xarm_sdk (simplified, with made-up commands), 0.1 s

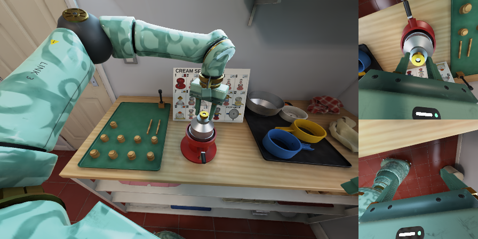R 400 -340 216, 0 0 -100, 37 -93 0, 110. L 499 78 216, 0 0 -100, 14 99 0, 42. Base. Head 23 43. Camera 147 32 507, 67 28 -68, 39 -92 0
right.set_servo_cartesian([399.8, -340.5, 215.9, 180.0, 0.2, 21.5])
right.set_gripper_position(850)
left.set_servo_cartesian([498.8, 77.7, 216.2, -179.9, 0.0, 171.7])
left.set_gripper_position(326)
base.move(0.0, 0.0, 0.0)
head.move(22.7, 43.0)

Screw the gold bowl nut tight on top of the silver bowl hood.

left.set_servo_cartesian([498.1, 77.7, 216.8, -179.9, 0.0, 188.9])
base.move(0.0, 0.1, 0.0)
